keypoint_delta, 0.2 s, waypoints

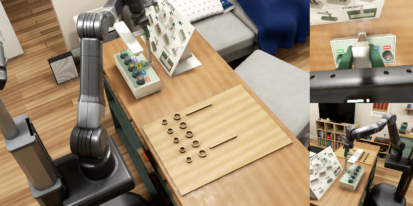R -143 1163 1487, 16 99 7, 42 0 -91, 33. Base. Camera 1432, -6 75 66, 100 8 0

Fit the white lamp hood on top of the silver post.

R500508499513500471486500530 B500500500
